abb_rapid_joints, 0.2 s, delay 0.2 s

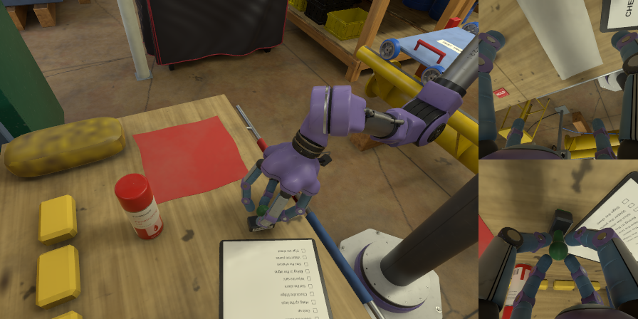R joints 29 -6 90 34 -116 -10, 725 -208 71, 42 3 -91, 59 75 30, 37, tips 0 -28 179, 29 0 179, 0 29 179, -28 0 179. L joints 62 -1 52 106 154 -144, 756 277 177, -2 13 -99, 24 -96 -13, 195, tips 0 110 179, 110 0 179, 0 -110 179, -110 0 179. Camera 940 45 616, -33 -57 -75, -89 46 4
T_ROB_R: MoveAbsJ [29.1,-6.1,89.9,34.0,-115.6,-10.3], vmax, fine, tool0;
T_ROB_R: g_MoveTo 36.8;
T_ROB_R: Set_thumb [0.0,-27.9,179.0];
T_ROB_R: Set_index [28.6,0.0,178.8];
T_ROB_R: Set_middle [-0.1,28.5,179.2];
T_ROB_R: Set_ring [-28.4,0.1,179.2];
T_ROB_L: MoveAbsJ [61.8,-1.4,52.2,106.0,153.9,-143.5], vmax, fine, tool0;
T_ROB_L: g_MoveTo 195.4;
T_ROB_L: Set_thumb [0.0,109.8,178.8];
T_ROB_L: Set_index [109.9,0.0,178.8];
T_ROB_L: Set_middle [0.0,-109.9,178.8];
T_ROB_L: Set_ring [-109.9,0.0,178.8];

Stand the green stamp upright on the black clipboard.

T_ROB_R: g_MoveTo 14.0;
T_ROB_R: Set_thumb [0.0,-24.5,178.3];
T_ROB_R: Set_index [24.6,0.0,179.1];
T_ROB_R: Set_middle [-0.1,23.9,179.5];
T_ROB_R: Set_ring [-18.4,0.1,179.4];
T_ROB_L: MoveAbsJ [61.8,-1.4,52.1,106.0,153.8,-143.5], vmax, fine, tool0;
